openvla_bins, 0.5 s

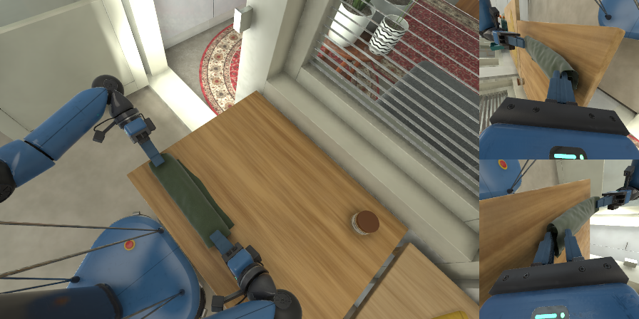R -53 207 618, -60 -36 72, -27 -75 -60, 24. L -232 4 688, 49 83 25, -43 -2 90, 2. Base. Camera 679, 9 -43 -90

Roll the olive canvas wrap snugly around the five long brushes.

124 123 130 128 128 128 66 128 128 128 128 128 128 1 128 128 128
